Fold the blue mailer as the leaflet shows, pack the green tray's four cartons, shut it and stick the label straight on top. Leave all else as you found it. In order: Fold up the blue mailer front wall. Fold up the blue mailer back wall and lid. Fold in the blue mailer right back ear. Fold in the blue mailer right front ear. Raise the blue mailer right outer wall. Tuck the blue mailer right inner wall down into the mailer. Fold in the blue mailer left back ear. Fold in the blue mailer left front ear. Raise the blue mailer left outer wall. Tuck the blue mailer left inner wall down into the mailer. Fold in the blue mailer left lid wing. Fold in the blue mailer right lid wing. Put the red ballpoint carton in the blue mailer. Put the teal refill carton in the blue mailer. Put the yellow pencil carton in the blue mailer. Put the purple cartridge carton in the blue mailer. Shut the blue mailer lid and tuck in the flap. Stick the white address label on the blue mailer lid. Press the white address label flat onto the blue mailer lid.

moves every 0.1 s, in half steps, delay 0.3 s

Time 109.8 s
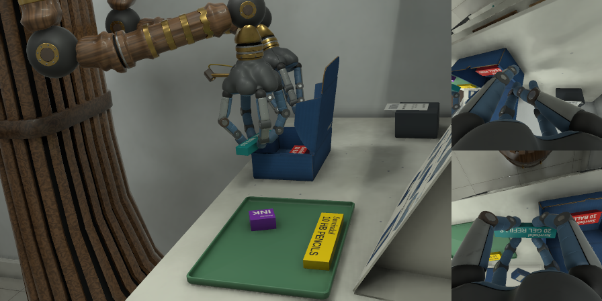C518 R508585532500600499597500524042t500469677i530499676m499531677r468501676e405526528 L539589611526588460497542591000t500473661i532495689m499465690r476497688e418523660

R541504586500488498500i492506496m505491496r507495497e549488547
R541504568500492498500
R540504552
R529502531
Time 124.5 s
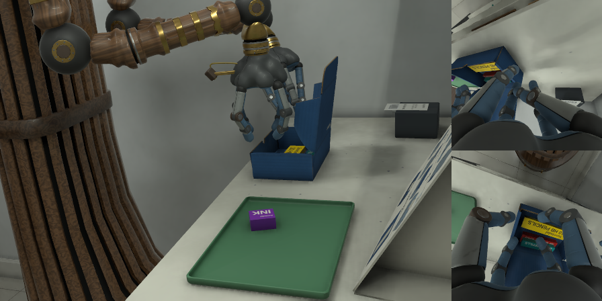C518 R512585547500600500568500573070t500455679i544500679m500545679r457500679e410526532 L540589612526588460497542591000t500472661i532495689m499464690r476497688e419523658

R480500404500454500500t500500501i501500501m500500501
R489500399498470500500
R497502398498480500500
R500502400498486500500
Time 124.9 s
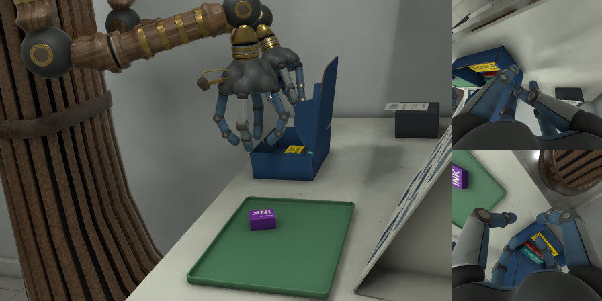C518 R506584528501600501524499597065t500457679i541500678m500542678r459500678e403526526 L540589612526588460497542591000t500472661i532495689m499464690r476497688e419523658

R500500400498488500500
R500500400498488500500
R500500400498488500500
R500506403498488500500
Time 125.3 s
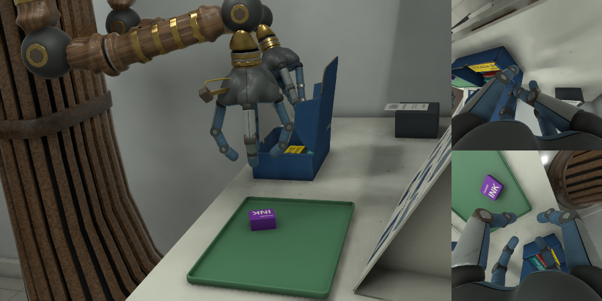C518 R505585506500600500509500600065t500458679i542500679m500542679r459500679e403526525 L540589612526588460497542591000t500472661i532495689m499464690r476497688e419523658

R499516410498488500500
R499530436498492498500
R499544470
R497542494
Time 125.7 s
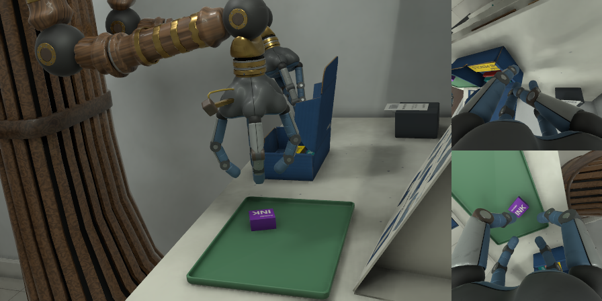C518 R506586484500600501499499600065t500458679i542500679m500542679r459500679e410526526 L540589612526588460497542591000t500472661i532495689m499464690r476497688e419523658

R498528502
R498514502
hold
hold
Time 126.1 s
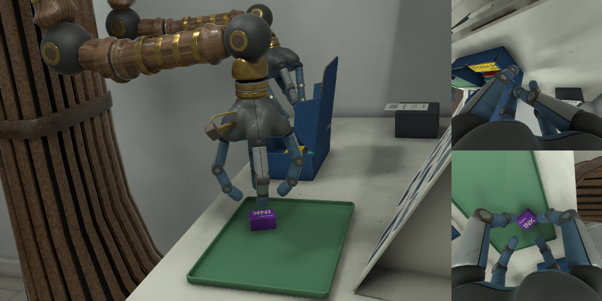C518 R506595478500600500496500600064t500458679i542500679m500542679r459500679e413525526 L540589612526588460497542591000t500472661i532495689m499464690r476497688e419523658

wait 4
R500498502
hold
hold
R498528500 L533502489500520504500
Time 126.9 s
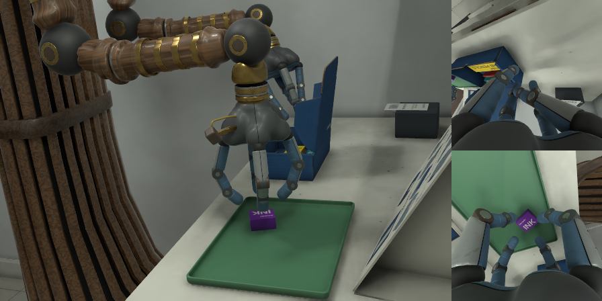C518 R506596478500600500497500600064t500458679i542500679m500542679r459500679e413525525 L540589612526588460497542591000t500472661i532495689m499464690r476497688e419523658

R498554500t500501500i499500500 L566506475501540508500
R500552500 L577506468501546510500
R500536500500502500500t500502500m500499500r501500500 L571504470501542510500
R496520500t500506500i495500500m500494500r505500500 L565502471501540508500
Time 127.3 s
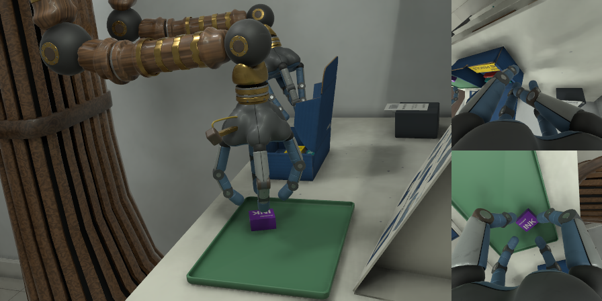C518 R506598478500600500496500600064t500458679i542500679m500542679r459500679e413525526 L542589611523588459502542591000t500472661i532495689m499464690r476497688e423524657

Ri495500500 L561502472501540508500
Rt500508500i492500500m500492500r508500500 L563502471501540508500
R496498500i488500500m500489500r511500500 L569502471501542508500e639460447
Rt500506500i494500500m500494500r507500500 L571504469501542508500e643450467
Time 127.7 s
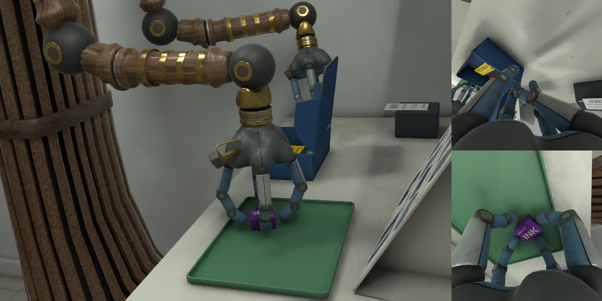C518 R507607478500600500497500600060t500461679i540500679m500540679r460500679e414525526 L558591604503589454528544585000t500472661i532495689m499464690r476497688e451526641

Rt500506500m500494500r502500500 L568504475503538506500e633444482
R498492500t500503498i494500497m500496497r505500497 L554502480502532504500
R498464500t500504497i489500495m500491495r510500495 L535498488502522504500
R496432502t500508495i484500492m500486492r515500492 L517496492502512502500
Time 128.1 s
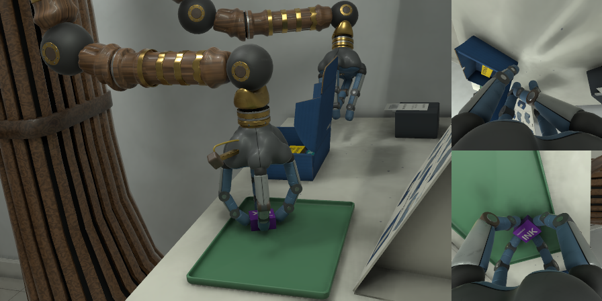C518 R506607478500600500497500600042t500469679i532500680m500531680r468500680e413525526 L572592597482588455551547572000t500472661i532495689m499464690r476497688e481518630

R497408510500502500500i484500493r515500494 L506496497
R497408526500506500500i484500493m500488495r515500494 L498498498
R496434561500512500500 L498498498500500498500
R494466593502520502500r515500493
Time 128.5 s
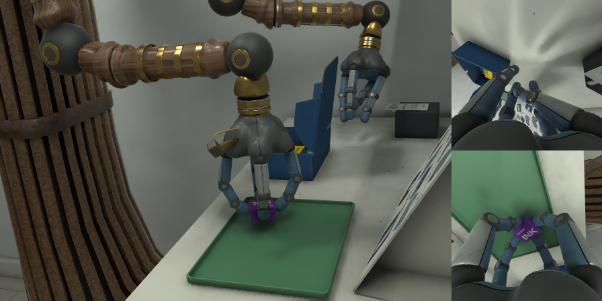C518 R506600478500600500497500600037t500471678i531500679m500528678r469500679e412525525 L581593594471587460561549562000t500472661i532495689m499464690r476497688e499508628

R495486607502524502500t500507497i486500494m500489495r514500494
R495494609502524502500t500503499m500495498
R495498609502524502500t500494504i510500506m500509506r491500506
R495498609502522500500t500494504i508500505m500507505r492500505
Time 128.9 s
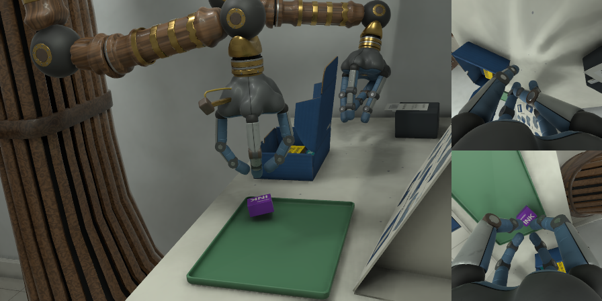C518 R505585491501600499506501600022t500478675i519500674m500519674r480500674e407526525 L581593594471587460562548562000t500472661i532495689m499464690r476497688e499508628

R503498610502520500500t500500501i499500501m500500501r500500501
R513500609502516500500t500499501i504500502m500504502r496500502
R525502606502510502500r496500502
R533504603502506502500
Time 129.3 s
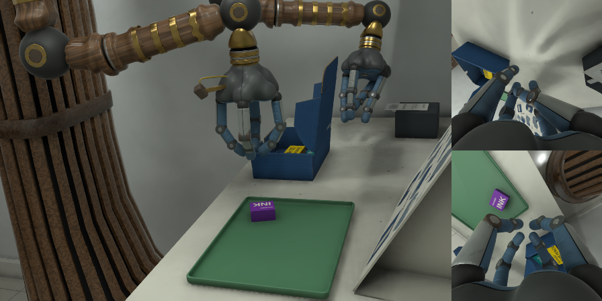C518 R505584514501600499524501597027t500475678i523500677m500522677r477500677e401526525 L581593594471587460562548562000t500472661i532495689m499464690r476497688e499508628

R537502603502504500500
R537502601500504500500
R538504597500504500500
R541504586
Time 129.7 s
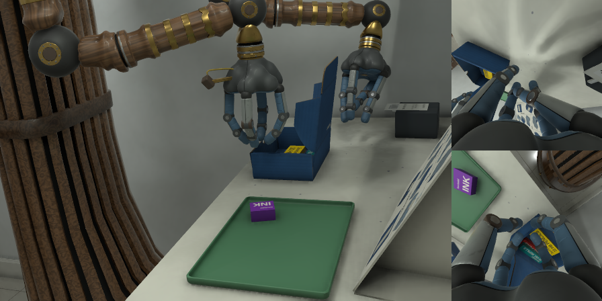C518 R510585538500600499533501594031t500474678i526500678m500525679r474500678e407526529 L581593594472587460562548562000t500472661i532495689m499464690r476497688e499508628

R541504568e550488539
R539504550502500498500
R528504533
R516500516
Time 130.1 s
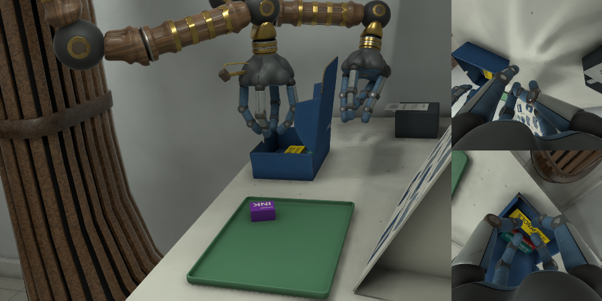C518 R519586559499600499535501594032t500474679i526500679m500526679r474500679e418524536 L581593594472587460562548562000t500472661i532495689m499464690r476497688e499508628

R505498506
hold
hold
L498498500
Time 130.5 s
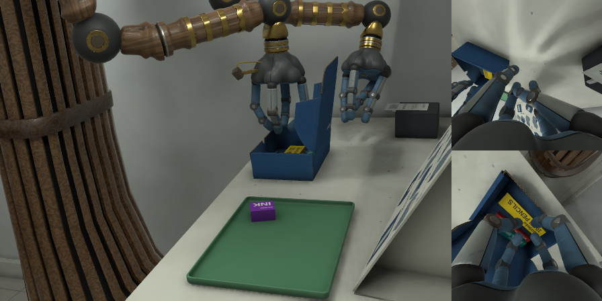C518 R526587567499600499535501594032t500474679i526500679m500526679r474500679e425522542 L581593594472587460562548562000t500472661i532495689m499464690r476497688e499508628

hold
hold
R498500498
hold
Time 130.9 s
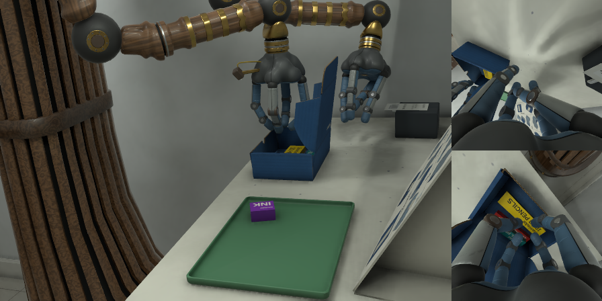C518 R526587567500600500535500594032t500474679i526500679m500526679r474500679e425522542 L581593594472587460562548562000t500472661i532495689m499464690r476497688e499508628

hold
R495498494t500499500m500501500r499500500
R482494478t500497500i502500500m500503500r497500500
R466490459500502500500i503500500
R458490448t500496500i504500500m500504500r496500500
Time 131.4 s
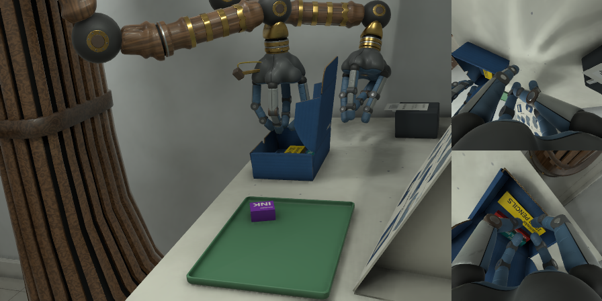C518 R526588567500600500535500594032t500474679i526500679m500526679r474500679e425522542 L581593594472587460562548562000t500472661i532495689m499464690r476497688e499508628

R456490444
R452492429500494500500t500494500i507500500m500507500r493500500
R449496415500486500500t500497500i503500500m500503500r497500500
R450498405500482500500t500493500i507500500m500507500r493500500
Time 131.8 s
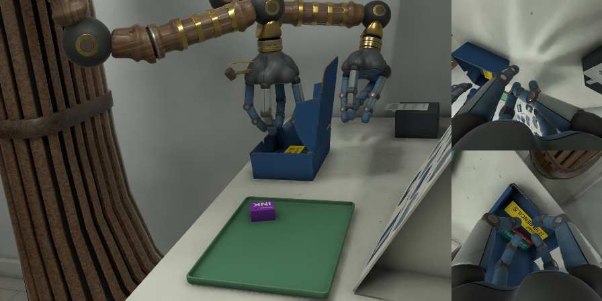C518 R521586560500600500536500593038t500471679i529500679m500529679r471500679e418524537 L581593594471587460562548562000t500472661i532495689m499464690r476497688e499508628

R454496402500482502500t500497500i503500500m500503500r497500500
R463498399500484502500t500493500i508500500m500507500r493500500
R477500394500484500500
R491500394500484500500
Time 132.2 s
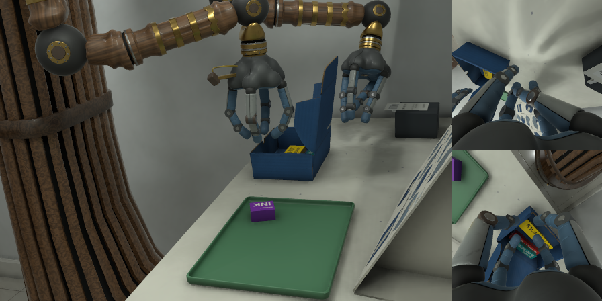C518 R510585542501600500528500596050t500465679i534500679m500534679r465500678e407526529 L581593594471587460562548562000t500472661i532495689m499464690r476497688e499508628

R499502394498486500500m500502500
R503502393498486500500
R503502393498486500500
R503506397498486500500
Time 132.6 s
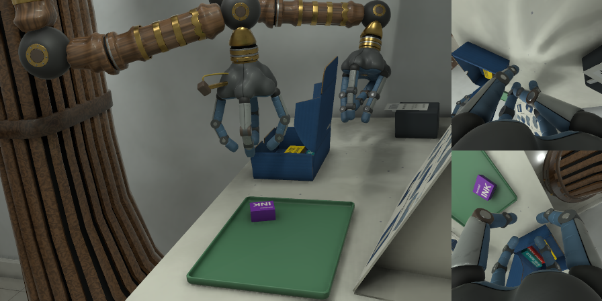C518 R505585519500600501515499599063t500458679i541500679m500541679r459500678e401526526 L581593594472587460562548562000t500472661i532495689m499464690r476497688e499508628

R500516407498486500500
R500532440
R499548472498496498500
R499542492
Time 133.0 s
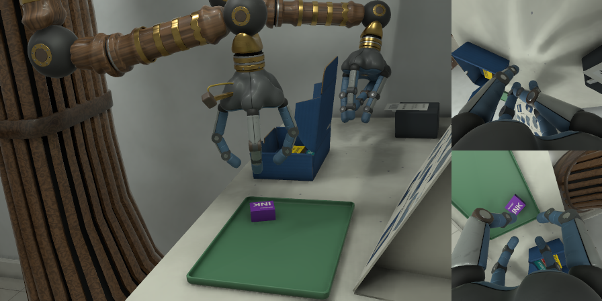C518 R506586496500600501504499600064t500458679i542500679m500542679r459500679e407526526 L581593594472587460562548562000t500472661i532495689m499464690r476497688e499508628

R498524500
R498510502
hold
hold
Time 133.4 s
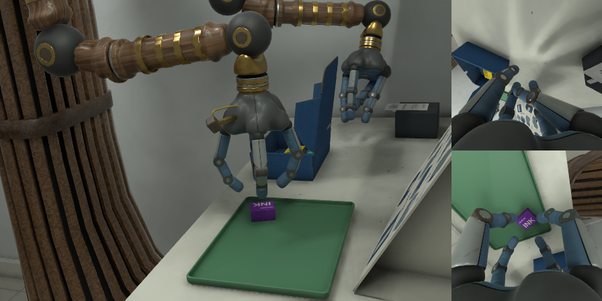C518 R507594487500600501499499600064t500458679i542500679m500542679r459500679e409526526 L581593594472587460562548562000t500472661i532495689m499464690r476497688e499508628

hold
hold
R500530500
R498558500500502500500
R498558500
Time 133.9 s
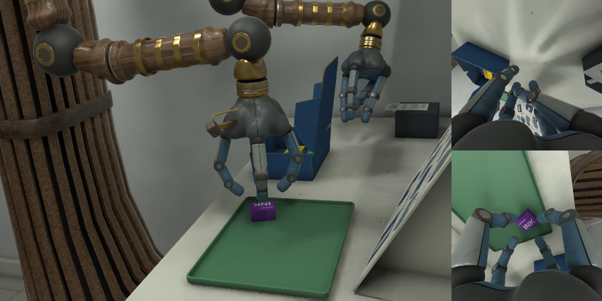C518 R507596488500600500500500600064t500458679i542500679m500542679r459500679e409526525 L581593594472587460562548562000t500472661i532495689m499464690r476497688e499508628

R498542500
R498522500
R496506500
hold
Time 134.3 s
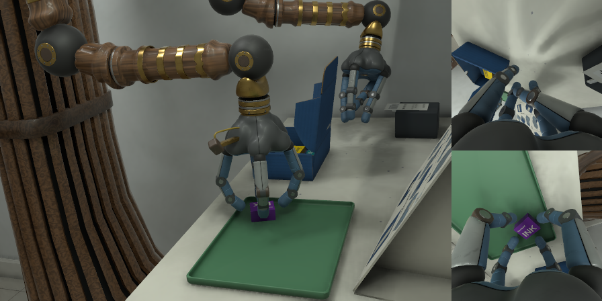C518 R507605488500600500501500600064t500458679i542500679m500542679r459500679e410526526 L581593594472587460562548562000t500472661i532495689m499464690r476497688e499508628

Rt500502500i498500500m500497500r502500500
Rt500504500i495500500m500495500r504500500
Rt500504500m500495500
Rt500504500i495500500m500495500r504500500
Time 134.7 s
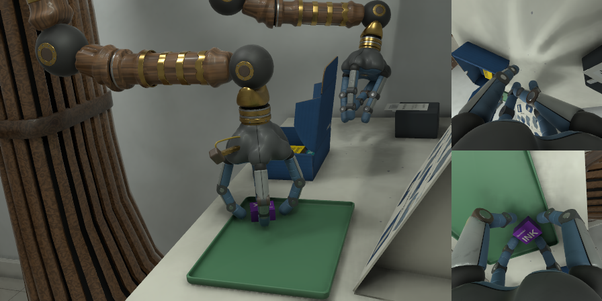C518 R507608488500600500501500600064t500458679i542500679m500542679r459500679e410526526 L581593594472587460562548562000t500472661i532495689m499464690r476497688e499508628

Rt500504500i495500500m500496500r504500500
Rt500501500i498500499m500497499r502500499
Rt500505498i492500497m500492497r508500497
Rt500501500i499500500m500498500r501500500
